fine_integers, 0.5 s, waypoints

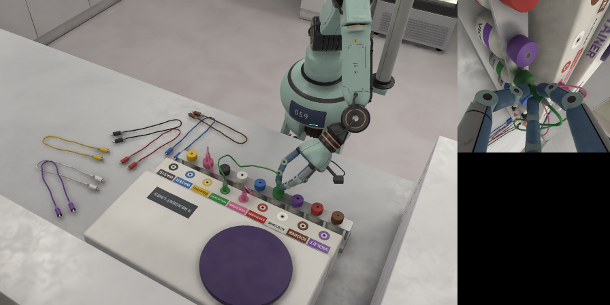R 589 126 127, 61 -45 -65, 50 -41 76, 12, tips 0 -15 146, 12 6 149, -12 5 149. Base. Camera 1360 392 1027, -62 -35 -70, -50 86 1
58881,12648,12735,20947,10172,4977,1156,0,-1522,14641,1180,609,14950,-1168,534,14922,0,0,0

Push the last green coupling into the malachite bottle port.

58927,12623,12553,20972,10183,4954,1899,0,-1586,14642,1608,892,14749,-1618,901,14675,-23,21,-3
